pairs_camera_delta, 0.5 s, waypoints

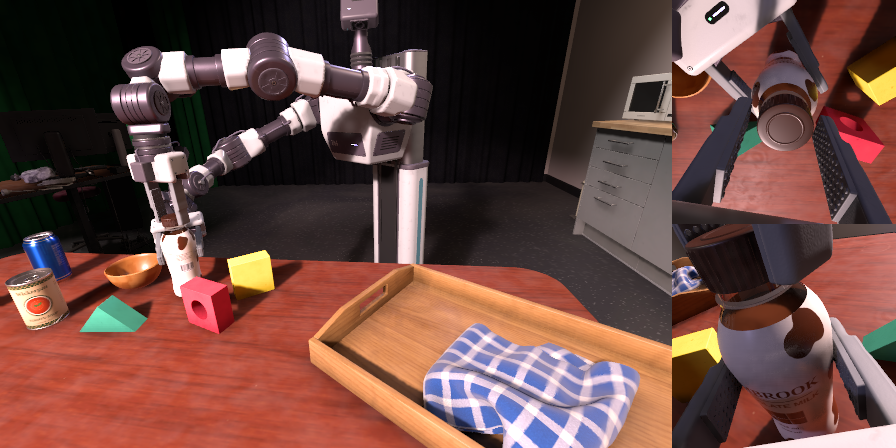R -327 66 651, 42 51 -75, -91 19 -37, 64. L -338 -6 640, 6 93 36, 92 9 -38, 52. Camera 373, -5 -93 -35

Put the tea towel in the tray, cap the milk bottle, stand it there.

R: position x=+0 y=+0 z=+0 rotation rx=-0.2 ry=-0.1 rz=+0.2 grip=-22 | L: position x=+0 y=+1 z=+0 rotation rx=+0.0 ry=-0.2 rz=+0.0 grip=-30
